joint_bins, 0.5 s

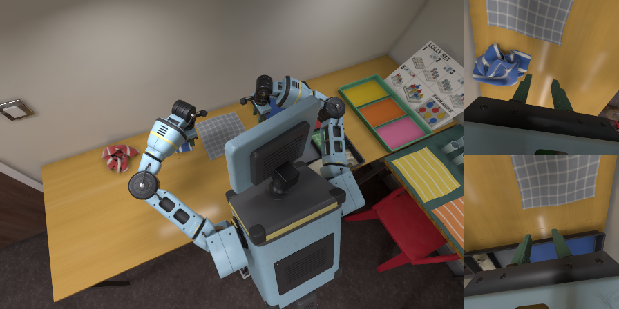R joints 143 30 -88 87 -74 102 -32, 549 -149 989, 0 0 -100, 100 2 0, 40. L joints 145 36 -90 88 -73 102 -36, 548 200 999, 0 0 -100, -100 0 0, 40. Torso joints 297. Base. Camera -31 297 1943, 41 -23 -89, -41 -91 4

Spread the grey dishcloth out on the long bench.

115 112 120 109 117 115 122 93 112 104 123 106 116 113 127 93 128 128 128 128
